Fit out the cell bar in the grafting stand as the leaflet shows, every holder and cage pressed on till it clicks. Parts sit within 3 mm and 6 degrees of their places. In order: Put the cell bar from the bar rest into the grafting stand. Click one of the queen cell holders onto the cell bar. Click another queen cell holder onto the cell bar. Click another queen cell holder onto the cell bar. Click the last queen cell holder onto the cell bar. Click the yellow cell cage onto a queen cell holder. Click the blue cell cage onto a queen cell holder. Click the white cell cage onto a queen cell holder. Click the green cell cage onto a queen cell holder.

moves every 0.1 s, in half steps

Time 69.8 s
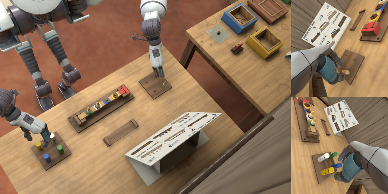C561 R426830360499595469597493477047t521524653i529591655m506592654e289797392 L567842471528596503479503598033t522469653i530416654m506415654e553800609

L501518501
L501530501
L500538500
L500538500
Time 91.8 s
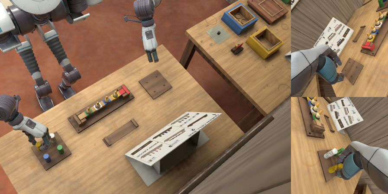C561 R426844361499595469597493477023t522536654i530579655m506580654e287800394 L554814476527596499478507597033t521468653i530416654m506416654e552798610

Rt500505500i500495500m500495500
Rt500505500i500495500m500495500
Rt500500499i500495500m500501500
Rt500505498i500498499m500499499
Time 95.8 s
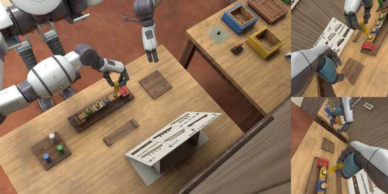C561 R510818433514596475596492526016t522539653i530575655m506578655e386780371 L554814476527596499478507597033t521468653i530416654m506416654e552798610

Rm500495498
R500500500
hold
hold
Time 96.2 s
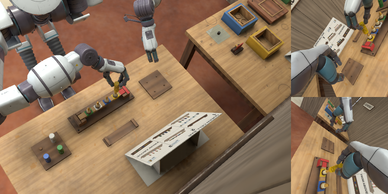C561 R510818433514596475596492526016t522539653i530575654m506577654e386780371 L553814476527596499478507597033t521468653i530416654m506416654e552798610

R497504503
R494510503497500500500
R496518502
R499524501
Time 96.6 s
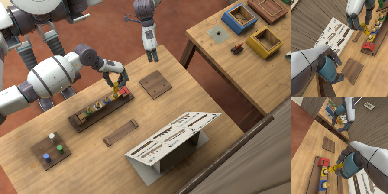C561 R509821433514595474596493526016t522539653i530575654m506577654e386781370 L553814476527596499478507597033t521468653i530416654m506416654e552798610

R500528500
R500528500e497510497
R500524500
R500520500
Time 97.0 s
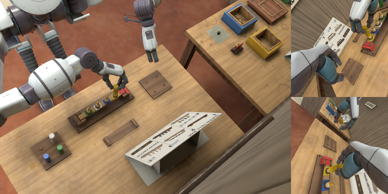C561 R509826433514595474596493526016t522539653i530575654m506577654e386784370 L554814476527596499478507597033t521468653i530416654m506416654e552798610

R500518500
R500518500
R500518500
R500518500
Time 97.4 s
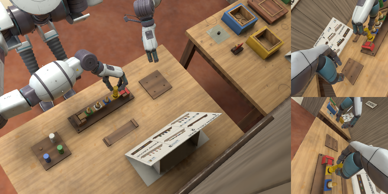C561 R509830433514595474596493526016t522539653i530575654m506577654e386787370 L554814476527596499478507597033t521468653i530416654m506416654e552798610

R500516500
R500512500
R500508500t502511497
R500508500t502512497i500495499
Rt502513496i500494498m500494498
Rt502514496
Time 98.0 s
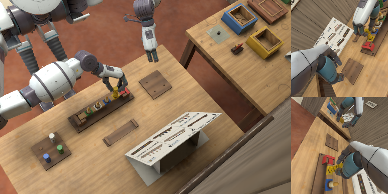C561 R509832433515595473596492526015t521540653i530574654m505577654e387788370 L553814476527596499478507597033t521468653i530416654m506416654e552798610

Rt502510497i499495498m500496498
R501504499t500503500i500499500m501498500
R500500500t500499500i500501500m501500500
R500500500t500499500m500501500
Rt500499500i500501500
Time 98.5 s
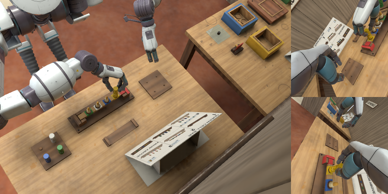C561 R509832433514595474596493526019t521538653i530576654m505579654e387788370 L554815476527596499478507597033t521468653i530416654m506416654e552798610

Rt500499500i500501500m500501500
R500498500t500497500i500503500m500503500
R500488500t500492500i500508500m501507500
R499476499t500491500i500511501m500511500
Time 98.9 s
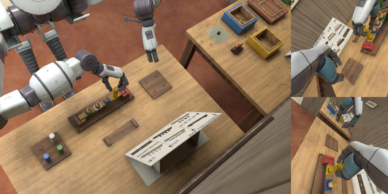C561 R509830433514595474596493526029t521533653i530581654m506584654e387787370 L554814476527596499478507597033t521468653i530416654m506416654e552798610

R494458492500502500500t500492500i500510501m500508500e486468501
R485444481500504500500m500504500
R464438459500510500500
R446446437500516500500
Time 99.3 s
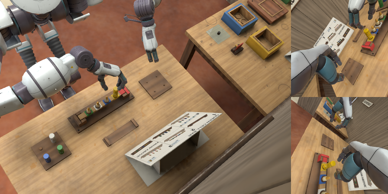C561 R504818427513595473598493520042t521527653i530589655m506590654e381781370 L554815476527596499478507597033t521468653i530416654m506416654e552798610

R433458419500520500500e408482494
R427474411500522500500e401492496
R424486411499522501500e399504497
R426494410499522501500e402504503
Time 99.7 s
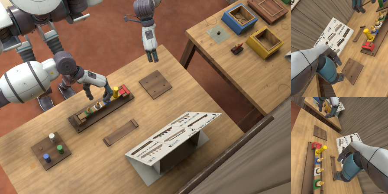C561 R488813408509595471600492505042t521527653i530589655m506590654e359780369 L553814476527596499478507597033t521468653i530416654m506416654e552798610

R424500408499522501500e400510506
R424506408499524501500e406518508
R424512408499524501500e410518512
R424516408500522503500e411518516
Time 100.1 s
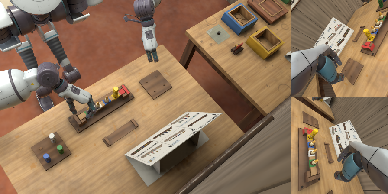C561 R471815387504595469599492487042t521527653i530589655m506590654e338783371 L554814476527596499478507597033t521468653i530416654m506416654e552798610

R426516410499522501500e413520518
R426522410499522501500e420522522
R426524410500522500500e423518524
R427530411500522500500
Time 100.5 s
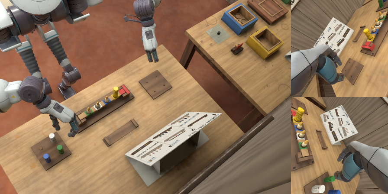C561 R454820367499595470595492471042t521527653i530589655m506590654e320788376 L554815476527596499478507597033t521468653i530416654m506416654e552798610

R428534412499522501500
R430538414499522501500
R440542426499520501500e453518522
R451544441499514501500
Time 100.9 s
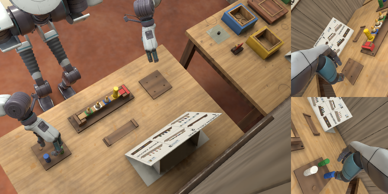C561 R440828350493595470590493457042t521527653i530589655m506590654e307793381 L553814476527596499478507597033t521468653i530416654m506416654e552798610

R472536466499508501500
R488528486
R498514496
R499506499
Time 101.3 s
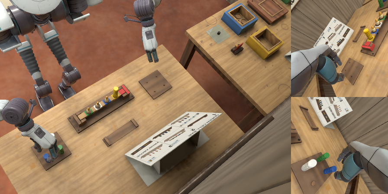C561 R437833347492595470589493455042t521527653i530589655m506590654e304795382 L554815476527596499478507597033t521468653i530416654m506416654e552798610

R500502500
R500502500500502500500
hold
hold
hold
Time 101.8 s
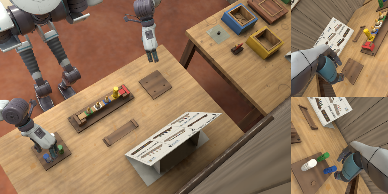C561 R437834347492595470589493454042t521527653i530589655m506590654e304796382 L554814476527596499478507597033t521468653i530416654m506416654e552798610

R500506500
R500516500
R500526500
R500532500
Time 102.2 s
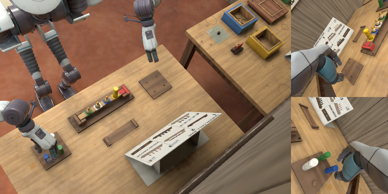C561 R437837347492595470589493454042t521527653i530589655m506590654e304797382 L554814476527596499478507597033t521468653i530416654m506416654e552798610

R499532499
R499528499
R500520500
R500514500
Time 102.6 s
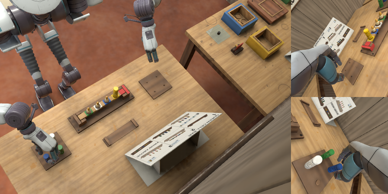C561 R436843347492595470589493454042t521527653i530589655m506590654e303799383 L554814476527596499478507597033t521468653i530416654m506416654e552798610

R500508500
hold
hold
hold
Rt501506500i499495500m500497500
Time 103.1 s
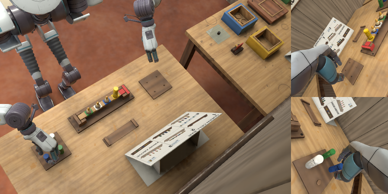C561 R436844347492595470589493454042t521527653i530589655m506590654e303799383 L554814476527596499478507597033t521468653i530416654m506416654e552798610

Rt501507500i499494500m500495500
Ri500494500m500495500
Rt500505500i500494500m500495500
Rt500504500i500494500m500495500
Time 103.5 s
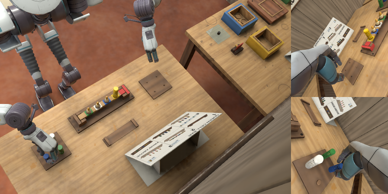C561 R436844347492595470589493454027t522535653i530581655m506583654e303799383 L554814476527596499478507597033t521468653i530416654m506416654e552798610

Rt500504500i500494500m500495500
Rt500504500i500493500m500495500
Rt500505500i500493500m500495500
Rt499500500i500499499m500495500
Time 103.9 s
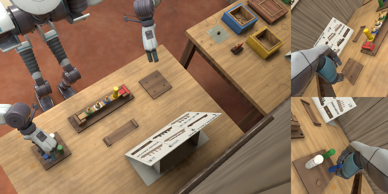C561 R436844347492595470589493454019t521537654i530575656m506577655e303799383 L554814476527596499478507597033t521468653i530416654m506416654e552798610

Rt500500499m500495500
Rt500504499i500495499m500500499
Rt501510498i500491499m500500499
Rt501515497i500489498m500499499
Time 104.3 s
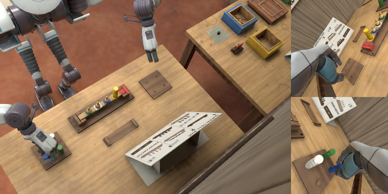C561 R436844347492595470589493454017t521537654i530574656m506577654e303799383 L554814476527596499478507597033t521468653i530416654m506416654e552798610

Rm500497499
Rt502512497
R500496500
R500486500e500488500
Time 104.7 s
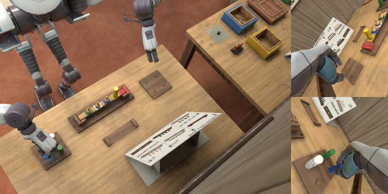C561 R436843347492595470589493454016t521538654i531574656m506576654e303799383 L554815476527596499478507597033t521468653i530416654m506416654e552798610

R501470501
R505452507
R512436516
R524424530500498500500
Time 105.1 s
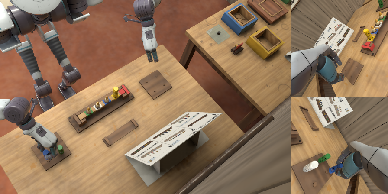C561 R438832349492595470589493454016t521538654i531574656m506576654e305796382 L553814476527596499478507597033t521468653i530416654m506416654e552798610

R537424545e539466481
R546432556e550460478
R554442563
R557452568t502512497
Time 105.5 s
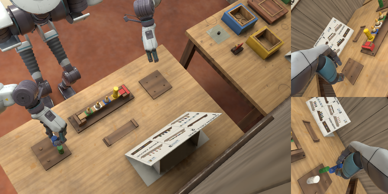C561 R449817362492595470589493455016t521538654i531574656m505576654e315788377 L554814476527596499478507597033t521468653i530416654m506416654e552797610

R561464573500498500500e571470476
R562468574i499490496e574464479
R563474577t502514497i499489496m501496499e584468480
R564478578500498500500t502515496i499488496e587470482
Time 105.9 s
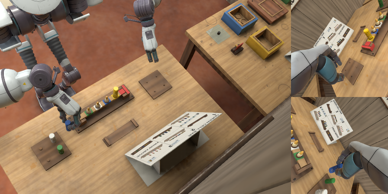C561 R462811378493595470589493456016t521538654i530573655m506576654e332781372 L554814476527596499478507597033t521468653i530416654m506416654e552798610

R566486579t503516496e590470485
R566490579i499488496e596466490
R564494578500498500500m500496498
R564498578
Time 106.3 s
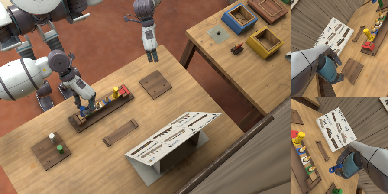C561 R476809395493595469590493457016t521538654i530574655m506576654e352775370 L554815476527596499478507597033t521468653i530416654m506416654e552798610

R564500578499498499500e602474504
R566504579e604474508
R566510579e604480511
R564516578500498500500e601486514
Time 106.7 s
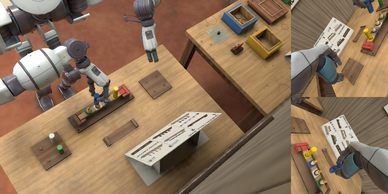C561 R491810413493595469590492458016t522538654i530573655m506576654e375770371 L554814476527596499478507597033t521468653i530416654m506416654e552798610

R558524570e591492516
R548534560
R533534541
R516528521
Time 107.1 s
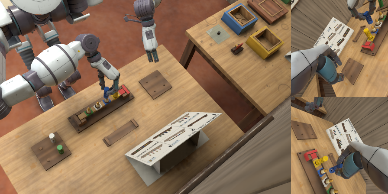C561 R500817424493595468591493458016t522538654i530573655m506576654e393770375 L554815476527596499478507597033t521468653i530416654m506416654e552798610

R503518506
R499510501t501512497i499490497m500499500
R500504500
hold
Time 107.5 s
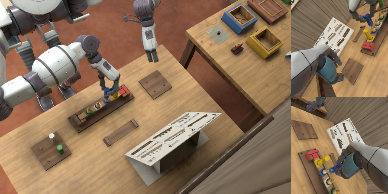C561 R500819424494595468591492458016t521538654i530574656m506576655e394771374 L553814476527596499478507597033t521468653i530416654m506416654e552798610

Rt502511497m500498499
hold
hold
R500502500504500498500
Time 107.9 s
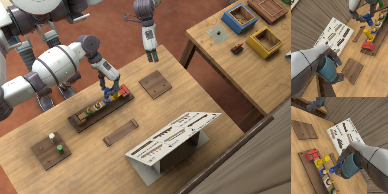C561 R500819424494595469591492458016t521538654i530574655m506576654e394771374 L554814476527596499478507597033t521468653i530416654m506416654e552798610

R500504500508500497500
R500508497508498497500
R500514497508498497500
R500520500
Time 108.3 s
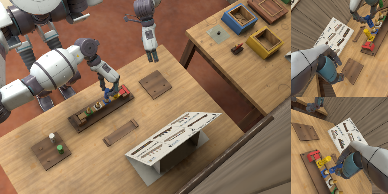C561 R500821424496597475591493459016t521538654i530574655m506576654e391775373 L553814476527596499478507597033t521468653i530416654m506416654e552798610

R500526500
R500528500e503510500
R500524500e501508499
R500520500e503510500
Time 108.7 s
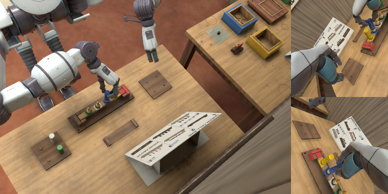C561 R500827424496597475591493459016t521538654i530574655m506576654e391778372 L554815476527596499478507597033t521468653i530416654m506416654e552798610

R500520500e503510500
R500520500e503510500
R500522500e501512499
R500520500
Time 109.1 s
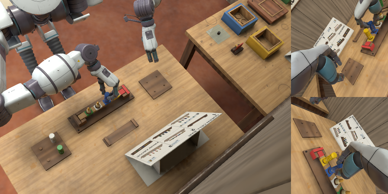C561 R501831424496597475591493458016t521538654i530573655m506576654e392780372 L554814476527596499478507597033t521468653i530416654m506416654e552798610

R500514500
Rt502513497i500489496
R500510497t503514496i500488495
Rt503516496i500487495m500497499
Ri499488496
Rt502512497i499491497
R501504499t501504499i500497499m500499500
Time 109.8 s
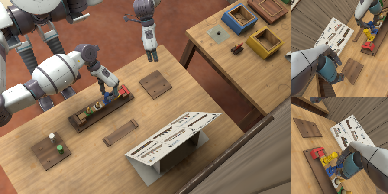C561 R500832424496597475591493459015t520538653i530572655m505576654e392781372 L553814476527596499478507597033t521468653i530416654m506416654e552798610

R500500497t500499500i501500500m500501500
R500500497i500501500
Rt500499500m500501500
Ri499501500m500501500
R500498500t500497500i500503500m500503500
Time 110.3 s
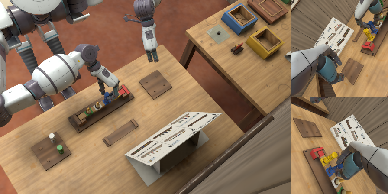C561 R500832424496597475591493459019t520536653i530574655m505578654e392781372 L554814476527596499478507597033t521468653i530416654m506416654e552798610

R500488500t501493500i500509500m500507500
R497478497t501491500i500515499m501510500
R484466485t501492500m501510500
R466458472499496501500t501496500i500507500m500505500e447480492
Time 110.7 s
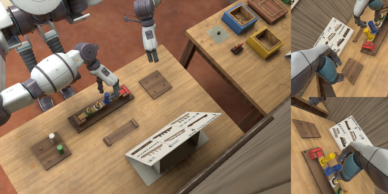C561 R499827423496597475591493459039t521528654i530587654m506588654e389779372 L554815476527596499478507597033t521468653i530416654m506416654e552798610

R441462451499492501500m500502500e409486487
R421472432497488500500e373500484
R409486422499486501500e351520485
R406492419499486501500e348522496
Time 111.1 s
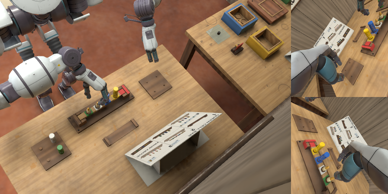C561 R484821410498596473594492467043t522526654i530589655m506590654e364779369 L553814476527596499478507597033t521468653i530416654m506416654e552798610

R406500419499488501500e349532505
R406502419499488501500e349532516
R405512420499486501500e353536527
R406514419499486501500e357530537
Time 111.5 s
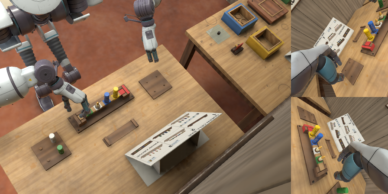C561 R463822392501596471597492477043t522526654i530589655m506590654e331786372 L554814476527596499478507597033t521468653i530416654m506416654e552798610

R408520420499488501500
R412524424499488501500
R422536434499490501500
R438542446499492501500
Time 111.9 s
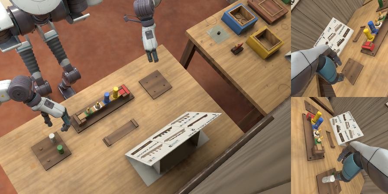C561 R444827376503595470599493486043t522526654i530589655m506590654e305794382 L553814476527596499478507597033t521468653i530416654m506416654e552798610

R463536469
R485524486499498501500
R497514497
R499508499
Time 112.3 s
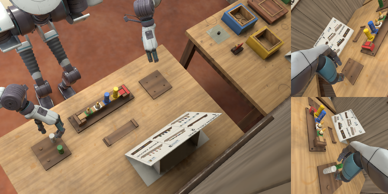C561 R439833371503595469599493489043t522526654i530589655m506590654e298797386 L554814476527596499478507597033t521468653i530416654m506416654e552798610

hold
hold
hold
hold
